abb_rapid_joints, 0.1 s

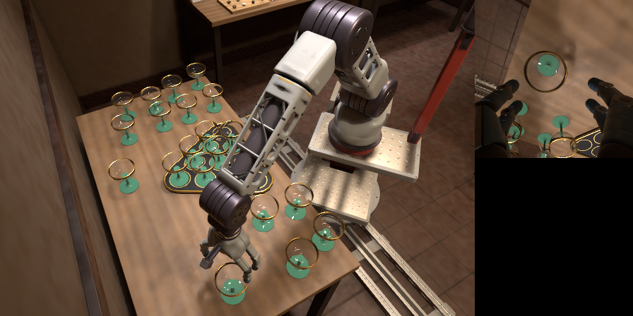R joints 19 39 92 0 49 80, 867 -203 152, 0 0 -100, -17 -99 0, 104, tips 19 -60 147, 18 60 147, -18 60 147, -18 -60 147. Torso joints 380. Base. Camera 1179 -32 927, -61 -28 -75, -39 92 -2
MoveAbsJ [19.4,39.5,91.9,-0.1,48.7,80.3], vmax, fine, tool0;
g_MoveTo 103.7;
Set_thumb [18.8,-59.9,146.6];
Set_index [18.4,59.8,147.0];
Set_middle [-18.4,59.7,146.9];
Set_ring [-18.4,-59.8,146.6];
Set_torso [380.0];
Set_base [0.0,0.0,0.0];

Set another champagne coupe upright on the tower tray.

MoveAbsJ [17.9,42.9,88.2,-0.2,49.1,80.9], vmax, fine, tool0;
g_MoveTo 104.2;
Set_thumb [18.8,-60.1,146.6];
Set_index [18.4,60.1,146.9];
Set_middle [-18.4,60.0,146.8];
Set_ring [-18.4,-60.6,146.5];
